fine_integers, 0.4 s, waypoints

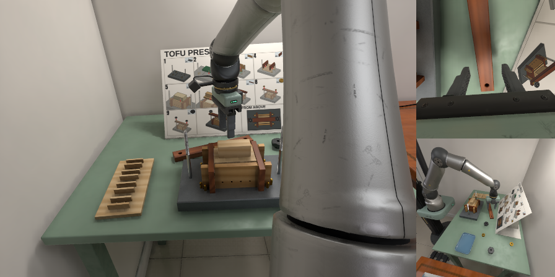R 601 38 824, 0 0 -100, 96 29 0, 56. Base. Camera -23 82 1156, 87 2 -50, -1 -100 -6
60055,3812,82436,18685,25247,-22,5608,0,0,0

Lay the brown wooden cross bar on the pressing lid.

59931,3667,77724,18685,25247,-22,5608,0,-1,0
